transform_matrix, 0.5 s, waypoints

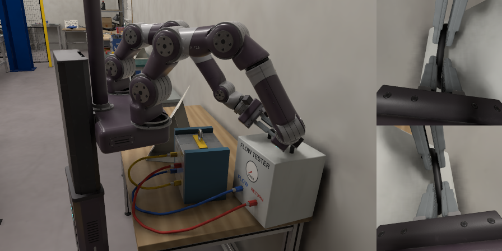R 450 -388 280, 62 61 -49, 65 -6 76, 14. L 453 -329 282, 49 -72 -49, -66 6 -75, 14. Base. Camera -244 -1050 674, 42 83 -37, 90 -44 2
right matrix: -0.435 0.652 0.621 0.450 0.789 -0.057 0.612 -0.388 0.434 0.756 -0.490 0.280; gripper: 0.014
left matrix: -0.570 -0.657 0.494 0.453 -0.694 0.063 -0.717 -0.329 0.440 -0.751 -0.492 0.282; gripper: 0.014
base: 0.000 0.000 0.000

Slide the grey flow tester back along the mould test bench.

right matrix: -0.379 0.636 0.672 0.471 0.815 -0.116 0.568 -0.373 0.439 0.763 -0.474 0.285; gripper: 0.000
left matrix: -0.629 -0.635 0.449 0.480 -0.648 0.108 -0.754 -0.315 0.430 -0.765 -0.480 0.286; gripper: 0.000
base: 0.000 0.000 0.001
